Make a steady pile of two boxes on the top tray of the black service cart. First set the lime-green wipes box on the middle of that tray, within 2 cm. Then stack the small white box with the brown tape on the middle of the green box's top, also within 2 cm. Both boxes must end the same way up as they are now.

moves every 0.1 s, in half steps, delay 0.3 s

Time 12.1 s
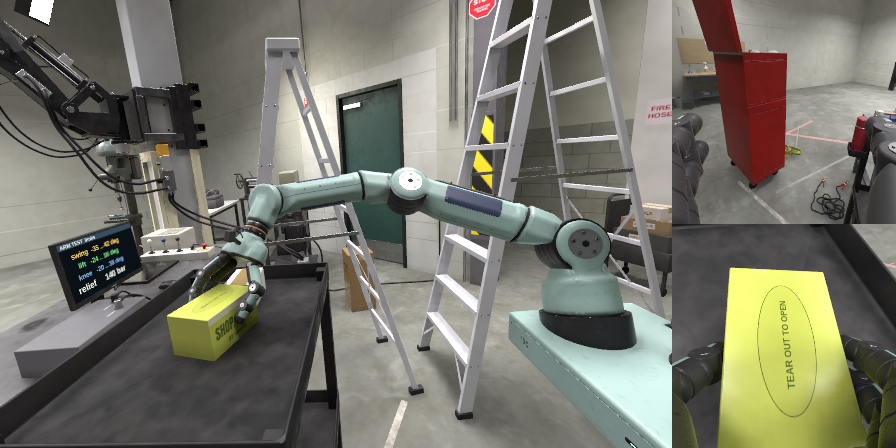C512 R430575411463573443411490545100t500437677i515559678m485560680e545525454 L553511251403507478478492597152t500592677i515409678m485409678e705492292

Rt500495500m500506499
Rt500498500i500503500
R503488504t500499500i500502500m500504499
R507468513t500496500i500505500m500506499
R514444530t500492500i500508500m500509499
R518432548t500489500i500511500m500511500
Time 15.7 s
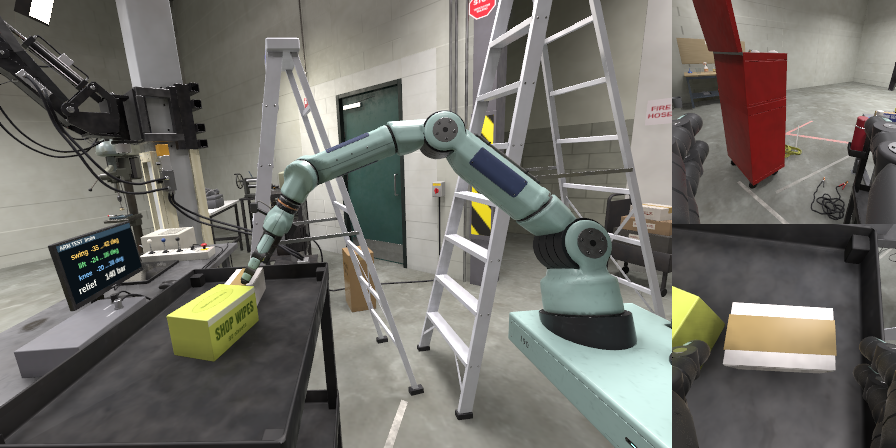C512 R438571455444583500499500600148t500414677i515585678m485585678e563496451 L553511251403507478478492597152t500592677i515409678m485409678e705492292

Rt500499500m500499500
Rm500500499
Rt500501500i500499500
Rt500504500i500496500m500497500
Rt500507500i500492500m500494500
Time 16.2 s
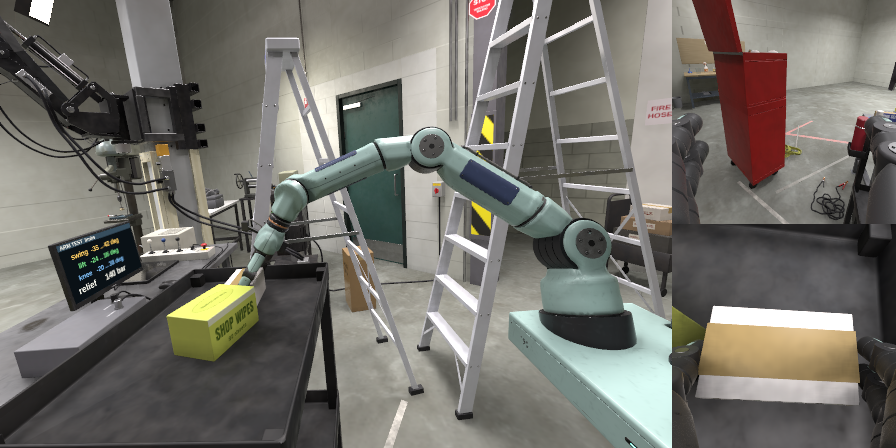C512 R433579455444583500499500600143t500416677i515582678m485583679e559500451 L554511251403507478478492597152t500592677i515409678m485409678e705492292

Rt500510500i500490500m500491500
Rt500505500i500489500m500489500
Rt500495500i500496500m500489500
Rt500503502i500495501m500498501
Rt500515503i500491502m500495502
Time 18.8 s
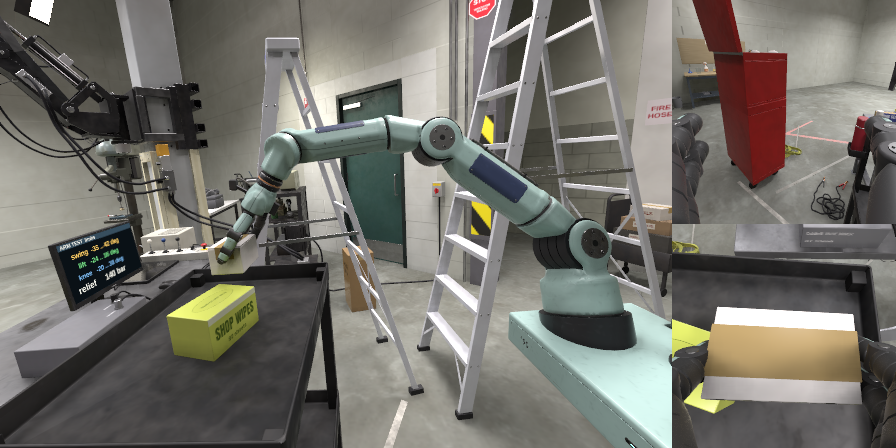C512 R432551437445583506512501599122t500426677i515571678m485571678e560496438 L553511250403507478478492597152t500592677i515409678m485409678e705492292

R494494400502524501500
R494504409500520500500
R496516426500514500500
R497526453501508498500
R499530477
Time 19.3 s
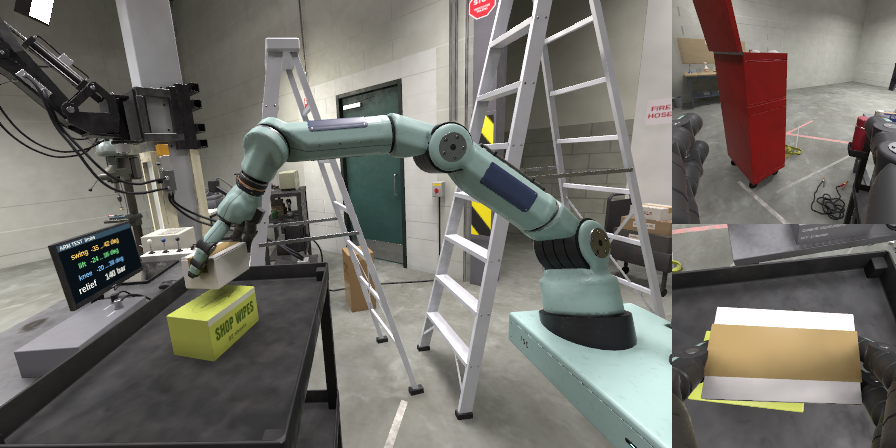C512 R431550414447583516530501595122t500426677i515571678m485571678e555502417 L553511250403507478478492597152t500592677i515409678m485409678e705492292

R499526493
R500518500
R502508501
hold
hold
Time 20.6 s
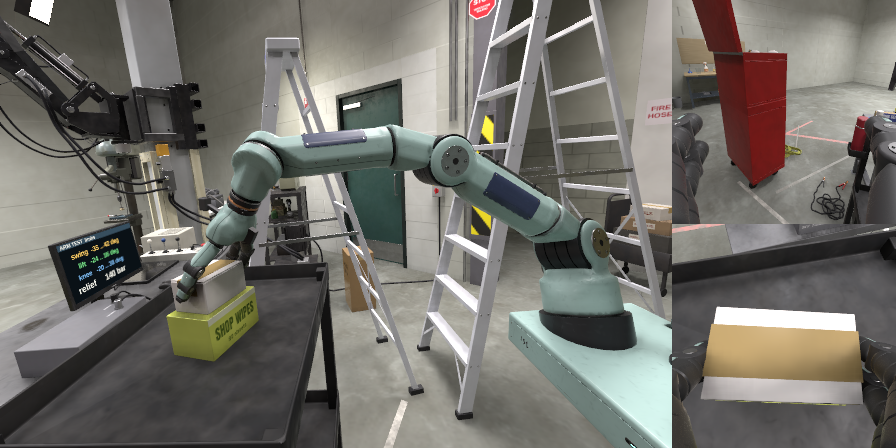C512 R431557407448583519533500594128t500424677i515574678m485574678e554506412 L553511250403507478478492597152t500592677i515409678m485409678e705492292

Rt500493500i500509500m500508500
Rt500492499i500507499
Rt500497500i500504500m500504500
hold
hold
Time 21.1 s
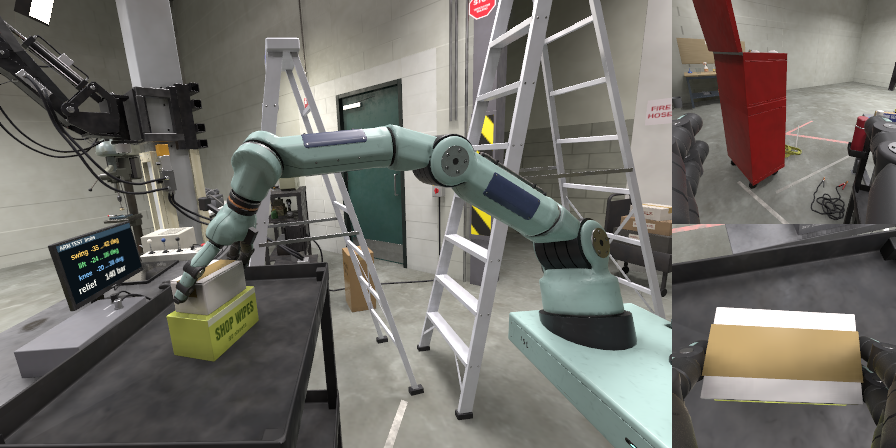C512 R430557407448583519533500594143t500416677i515581678m485582678e554506412 L553511251403507478478492597152t500592677i515409678m485409678e705492292

R505488498t500498500i500502500m500502500
R514468496t500494500i500506500m500506500
R527444492i500508500m500508500
R540428489t500494500
R553422490
R563426492
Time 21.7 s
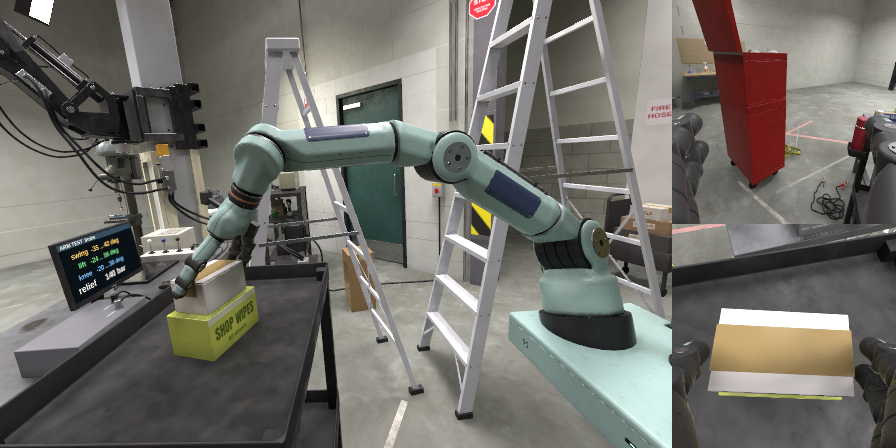C512 R433551406448583518533500594152t500411677i515588678m485588678e556502412 L553511251403507478478492597152t500592677i515409678m485409678e705492292

R574432494
R580436495
R582440496
R580442495e570446521
R570450496e559458522
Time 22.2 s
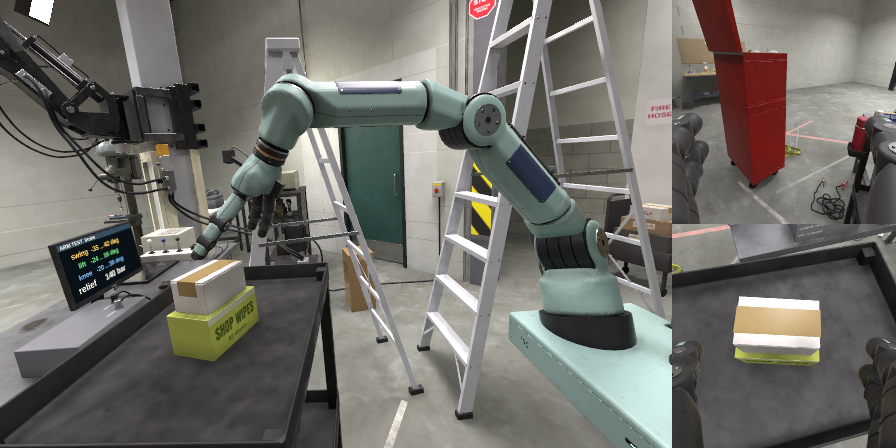C512 R450532404447583518533500594152t500408677i515590678m485590678e573485413 L553511251403507478478492597152t500592677i515409678m485409678e705492292

R558460497
R539474498
hold
R502498501
hold
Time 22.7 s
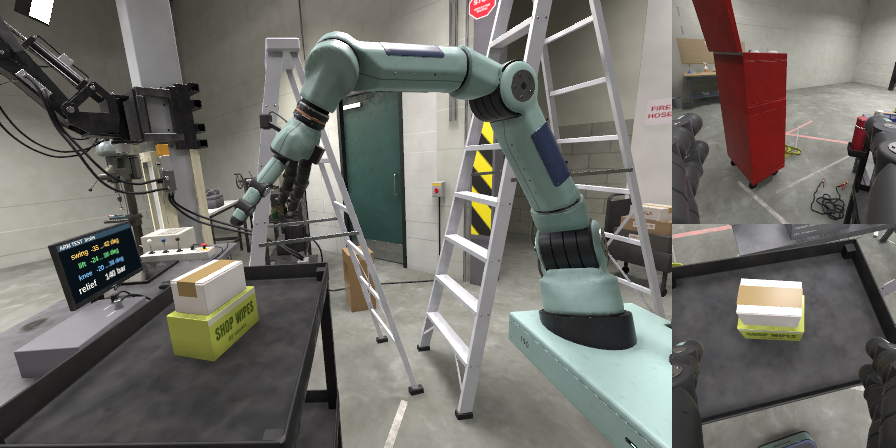C512 R467520403447583518533500594152t500408677i515590678m485590678e588474418 L554511251403507478478492597152t500592677i515409678m485409678e705492292

hold
hold
hold
hold
R500500500
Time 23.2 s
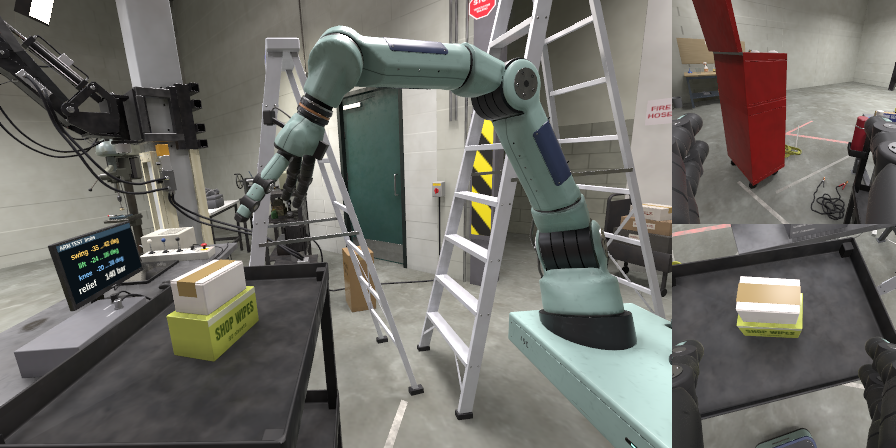C512 R468519403448583518533500594152t500408677i515590678m485590678e587474418 L554511251403507478478492597152t500592677i515409678m485409678e705492292

hold
hold
hold
hold
hold
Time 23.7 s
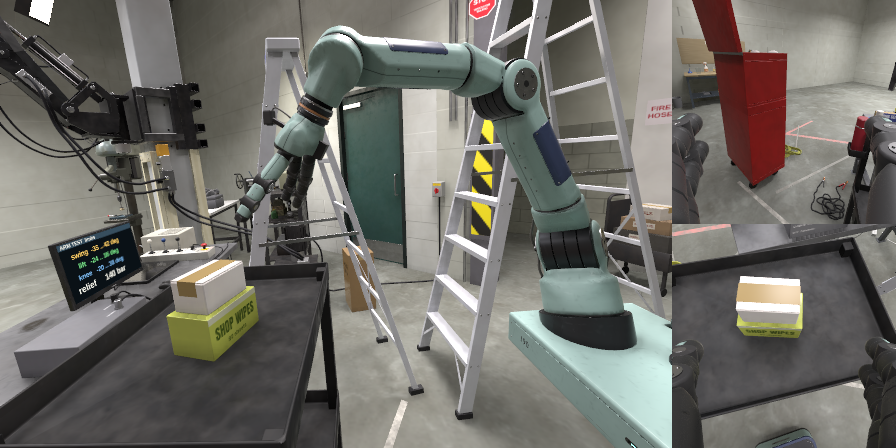C512 R468519403448583518533500594152t500408677i515590678m485590678e587474418 L553511251403507478478492597152t500592677i515409678m485409678e705492292

hold
hold
hold
hold
hold
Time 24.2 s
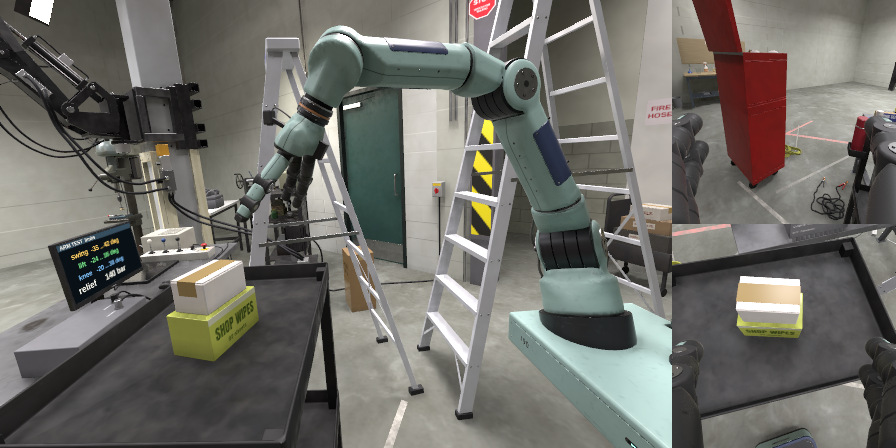C512 R468519403448583518533500594152t500408677i515590678m485590678e587474418 L553511251403507478478492597152t500592677i515409678m485409678e705492292

done
